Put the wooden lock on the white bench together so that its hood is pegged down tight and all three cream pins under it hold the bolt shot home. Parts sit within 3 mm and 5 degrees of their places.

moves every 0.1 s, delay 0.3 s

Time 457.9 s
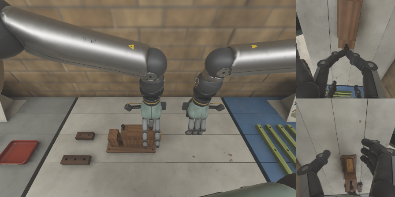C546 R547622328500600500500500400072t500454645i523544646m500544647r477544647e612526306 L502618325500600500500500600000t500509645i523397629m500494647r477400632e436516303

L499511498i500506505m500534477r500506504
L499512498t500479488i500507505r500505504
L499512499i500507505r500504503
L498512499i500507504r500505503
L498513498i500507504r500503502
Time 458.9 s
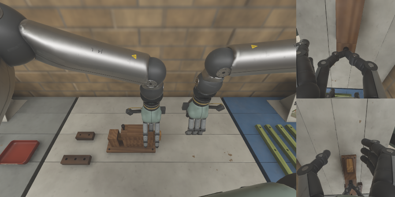C546 R547622328500600500500500400072t500454645i523544646m500544647r477544647e612526306 L502625326500600500500500600000t500507644i523414641m500496646r477413641e437521306

L497479499500500500500
L492471498r500495497
L478479497e481485491
L462490498i500501500e469490491
L452497500e460495491
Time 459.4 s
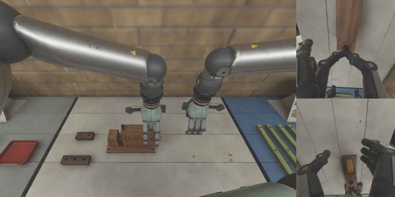C546 R547622328500600500500500400072t500454645i523544646m500544647r477544647e612525305 L502622325500600500500500600000t500507644i523420645m500496646r477416643e436518304

L450499500
L454500499
L462501498
L476507498
L489512499
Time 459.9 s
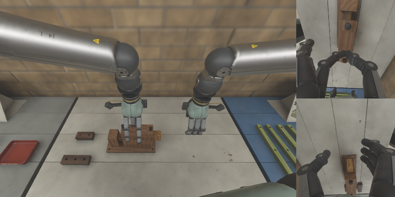C546 R547622328500600500500500400072t500454645i523544646m500544647r477544647e612525306 L483615325501600500500500600000t500507644i523423645m500496646r477412641e419513299

L496513500
L499511500
L499510499
L499513498
L499514498
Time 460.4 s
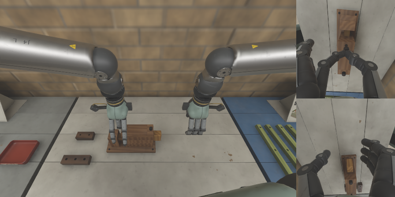C546 R547622328500600500500500400072t500454645i523544646m500544647r477544647e612526306 L471619325500600500500500600000t500507644i523423645m500496646r477412640e409516297

L499514499
L499514499
L499512498
L499510498
hold
